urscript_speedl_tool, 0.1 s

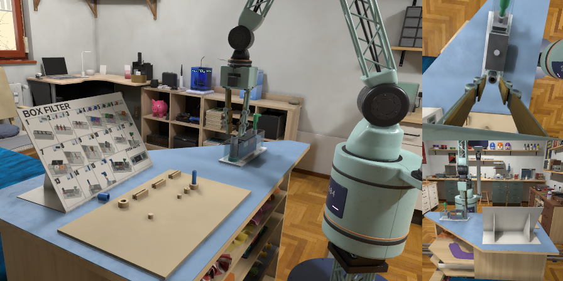R 113 319 1237, 1 100 0, 86 -1 -50, 41. Base. Camera 465, 2 29 96, 100 -6 0

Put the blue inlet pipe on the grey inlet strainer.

speedl(in_tool([-0.187, 0.006, -0.046, 0.00, 0.00, 0.00]), a=5)
rq_move(196)
set_base([0.000, 0.000, 0.00])
